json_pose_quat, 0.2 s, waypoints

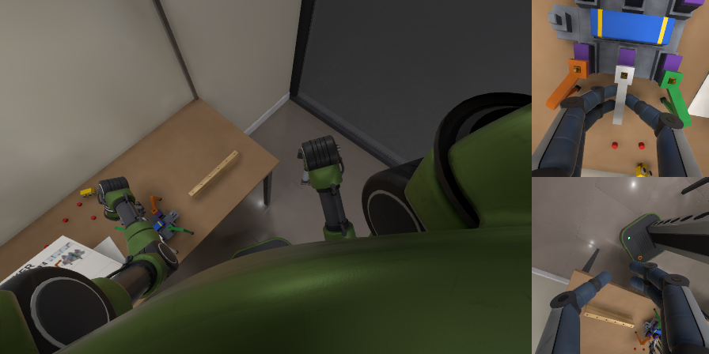R 316 -247 319, -13 2 -99, -88 45 12, 25, tips 0 -22 146, 12 21 147, -12 21 147. L 451 446 85, 3 -5 -100, -51 86 -6, 8, tips 0 13 145, 12 -11 146, -12 -12 146. Base. Camera 87 -18 1006, 36 -12 -93, -32 -95 0
{"right": {"position": [0.316, -0.247, 0.319], "rotation": [0.049, 0.522, -0.850, -0.042], "gripper": 0.025, "thumb": [0.000, -0.022, 0.146], "index": [0.012, 0.021, 0.147], "middle": [-0.012, 0.021, 0.147]}, "left": {"position": [0.451, 0.446, 0.085], "rotation": [0.009, -0.264, 0.964, -0.028], "gripper": 0.008, "thumb": [0.000, 0.013, 0.145], "index": [0.012, -0.011, 0.146], "middle": [-0.012, -0.012, 0.146]}, "base": [0.000, 0.000, 0.000]}

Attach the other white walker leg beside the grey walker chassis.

{"right": {"position": [0.316, -0.246, 0.319], "thumb": [0.000, -0.022, 0.145], "index": [0.012, 0.020, 0.147]}, "left": {"position": [0.451, 0.446, 0.081], "rotation": [0.010, -0.264, 0.964, -0.028], "gripper": 0.000, "thumb": [0.000, 0.005, 0.142], "index": [0.012, -0.004, 0.144], "middle": [-0.012, -0.006, 0.144]}}
